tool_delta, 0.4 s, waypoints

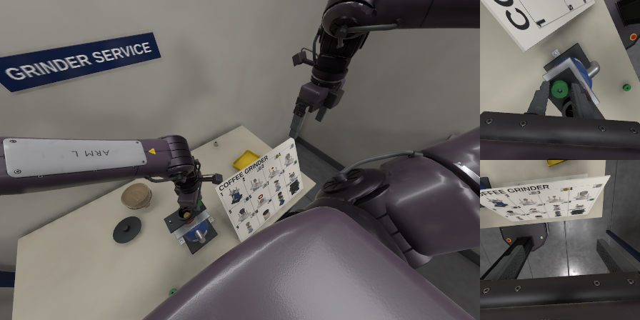R 191 287 365, 0 100 0, 79 0 62, 110. L -150 534 244, 0 100 0, -3 0 -100, 32. Base. Camera 751, 0 77 63, 100 0 0

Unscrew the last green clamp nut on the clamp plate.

R500500500 L500500501500500523470 B500500500
